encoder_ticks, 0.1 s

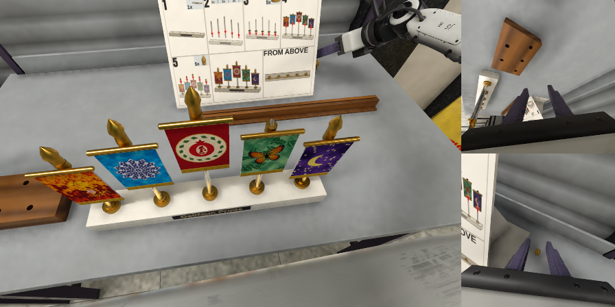R joints 85 44 -100 39 -49 38 -45, 757 -419 61, 69 27 -67, 36 -93 -1, 41. L joints 91 93 -84 97 123 -68 -51, 461 411 163, 42 -53 -74, 78 62 0, 51. Torso joints 252. Base. Head -10 55. Camera 141 -12 450, 56 -10 -82, -17 -99 0
3011,2544,910,2488,1490,2483,1539,41,3086,3102,1087,3155,3443,1269,1468,51,252,0,0,2048,1936,2674

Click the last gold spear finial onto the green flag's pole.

3006,2542,913,2484,1492,2482,1534,41,3086,3102,1087,3155,3443,1269,1468,51,252,0,0,2048,1936,2674
